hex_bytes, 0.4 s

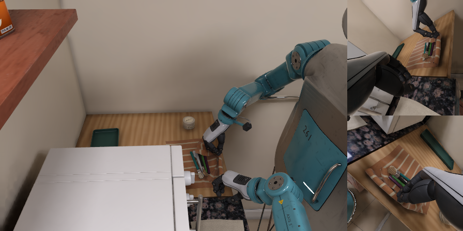R 165 733 754, 27 96 3, -96 27 -12, 0, tips 15 42 126, 23 47 125, 6 51 127. L 160 704 535, -18 97 17, 72 25 -65, 18, tips 15 -31 125, 21 -63 126, 4 -63 125. Base. Camera 1704, 0 60 80, 100 0 0

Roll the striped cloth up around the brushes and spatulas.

7E793973A7388097DEFFF800800800800800800800800800800800800800800800D03800800800800800800800800800800800800
